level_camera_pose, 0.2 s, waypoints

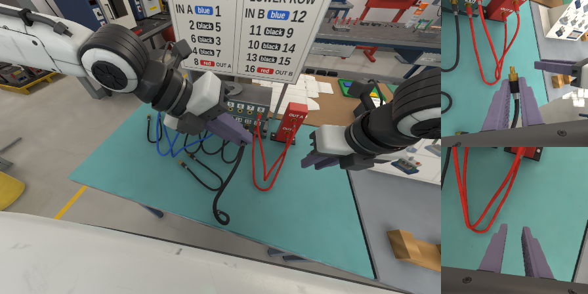R 251 347 213, 4 96 29, 99 0 -15, 25. L 53 261 229, 71 70 10, 70 -67 -25, 15. Base. Head 10 52. Camera 1365, 0 79 62, 100 0 0
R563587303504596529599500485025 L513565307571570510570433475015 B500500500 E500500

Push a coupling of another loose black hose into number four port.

R558591298503596529600500490025 L514562311572568511569431476000
